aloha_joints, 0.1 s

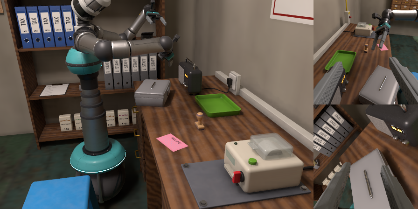R joints 90 75 -89 93 -36 65 -26, 428 -207 249, 18 83 -53, 59 -52 -61, 52. L joints 60 39 -13 89 -66 89 -28, 447 116 405, 13 -95 -29, -98 -17 13, 80. Torso joints 184. Camera 149 -1579 588, 15 91 -39, 99 -17 -2
[1.050, 0.685, -0.228, 1.555, -1.153, 1.554, -0.497, 1.00, 1.570, 1.307, -1.557, 1.626, -0.633, 1.135, -0.447, 0.65, 0.184]

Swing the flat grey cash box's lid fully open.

[1.061, 0.684, -0.230, 1.550, -1.151, 1.558, -0.491, 1.00, 1.506, 1.158, -1.656, 1.421, -0.501, 1.213, -0.643, 0.69, 0.180]
